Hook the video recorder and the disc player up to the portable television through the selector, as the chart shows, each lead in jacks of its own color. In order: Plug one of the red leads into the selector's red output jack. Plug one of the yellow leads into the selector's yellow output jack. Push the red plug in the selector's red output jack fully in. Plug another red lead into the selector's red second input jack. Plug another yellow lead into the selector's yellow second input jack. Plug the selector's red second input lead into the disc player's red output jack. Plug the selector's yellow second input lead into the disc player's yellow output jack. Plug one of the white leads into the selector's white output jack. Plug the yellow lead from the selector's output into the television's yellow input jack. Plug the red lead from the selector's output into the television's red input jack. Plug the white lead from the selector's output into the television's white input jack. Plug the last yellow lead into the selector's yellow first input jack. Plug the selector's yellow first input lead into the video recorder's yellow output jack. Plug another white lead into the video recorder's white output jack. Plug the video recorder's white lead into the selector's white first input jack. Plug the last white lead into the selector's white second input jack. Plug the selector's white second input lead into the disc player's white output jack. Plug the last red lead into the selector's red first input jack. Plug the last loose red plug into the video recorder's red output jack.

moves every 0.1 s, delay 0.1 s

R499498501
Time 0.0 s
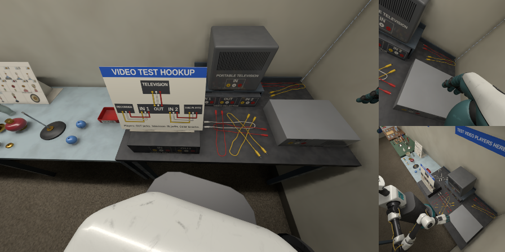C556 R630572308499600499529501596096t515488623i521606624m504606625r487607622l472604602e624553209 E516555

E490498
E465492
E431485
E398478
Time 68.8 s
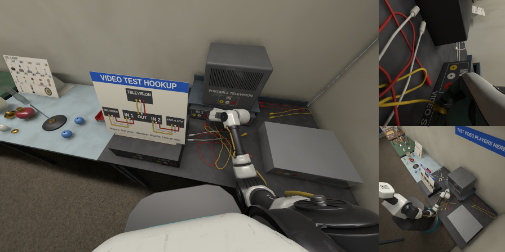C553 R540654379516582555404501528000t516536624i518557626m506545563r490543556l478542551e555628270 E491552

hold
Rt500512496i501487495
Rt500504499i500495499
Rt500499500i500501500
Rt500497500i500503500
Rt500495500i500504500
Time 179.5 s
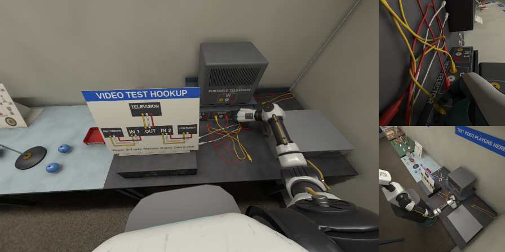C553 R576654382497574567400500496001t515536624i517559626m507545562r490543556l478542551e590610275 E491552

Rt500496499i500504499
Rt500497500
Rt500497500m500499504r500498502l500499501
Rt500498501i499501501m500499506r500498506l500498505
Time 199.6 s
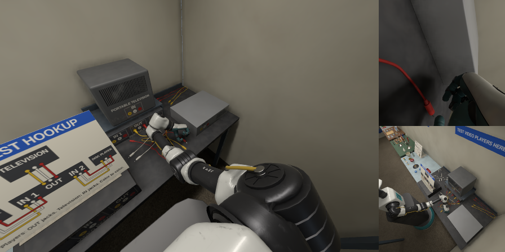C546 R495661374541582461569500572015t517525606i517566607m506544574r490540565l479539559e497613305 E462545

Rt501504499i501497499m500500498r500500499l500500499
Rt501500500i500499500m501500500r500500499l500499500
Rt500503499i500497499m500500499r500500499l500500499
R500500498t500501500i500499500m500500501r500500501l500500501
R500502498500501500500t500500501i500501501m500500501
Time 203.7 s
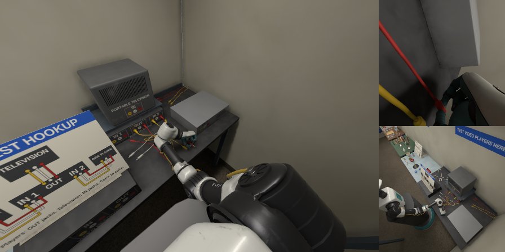C546 R508664363545583466559501581002t518534606i518557608m507545563r490543556l478542551e511628290 E462545

Rt500509496
hold
hold
R501498499
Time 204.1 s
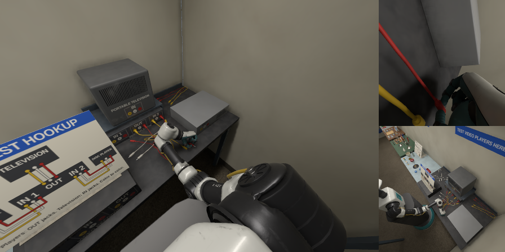C546 R508664363545583466559501581002t518534606i519557608m507545563r490543556l478542551e511628289 E462545

R503499499501499500500
R506499499
R507499499500498499500
R507499499500498500500
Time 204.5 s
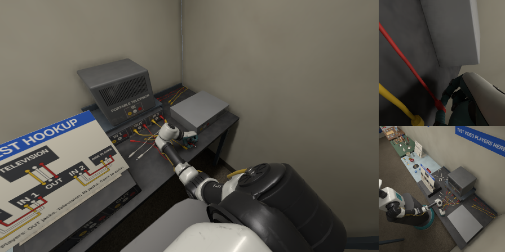C546 R510664363546583467558501581002t518534606i519557608m507545563r490543556l478542551e513629289 E462545

R507499499500498500500
R507499499500498500500
R507499499500498500500
R507499498500498500500
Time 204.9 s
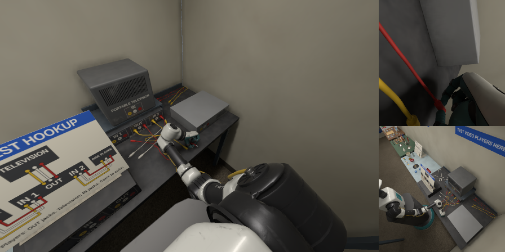C546 R512664363547583468556501583002t518534606i519557607m507545563r490543556l478542551e514629288 E462545

R507498499500498500500
R507498499501498500500
R507499499500498499500
R507499499500498499500
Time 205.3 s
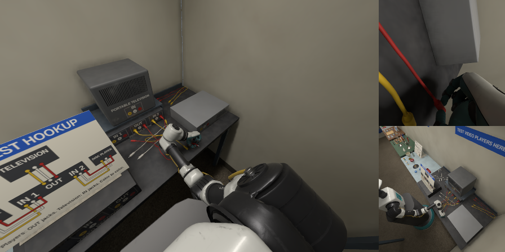C546 R515664363547583470553501585001t518535606i520557607m507545563r490543556l478542551e517630287 E462545

R506498500500498500500
R506498499501498500500
R506499499500498500500
R507499499500498500500
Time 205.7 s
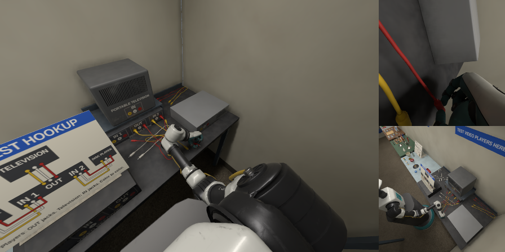C546 R517664363549582471551500586001t518535606i520556607m507545563r490543556l478542551e519631286 E462545

R507498499500498500500
R507498499500498500500
R506498499500498500500
R506498499500498500500
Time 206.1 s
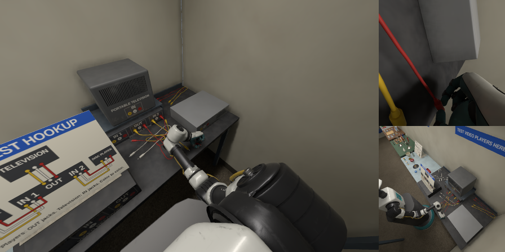C546 R520664363549582472548501588001t518535606i520556607m507545563r490543556l478542551e522632285 E462545

R506499499501498500500
R507499499501498500500
R507499499500498500500
R507498499500498500500
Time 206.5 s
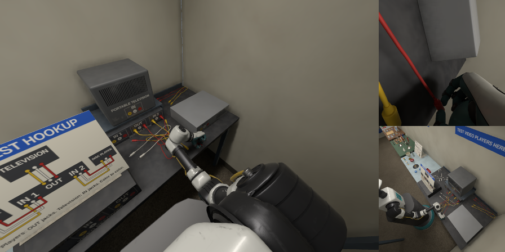C546 R522664364550583474546500589001t518535606i520556607m507545563r490543556l478542551e525632284 E462545

R507499499500498500500
R507499499500498500500
R506498499500498500500
R507498499500498500500
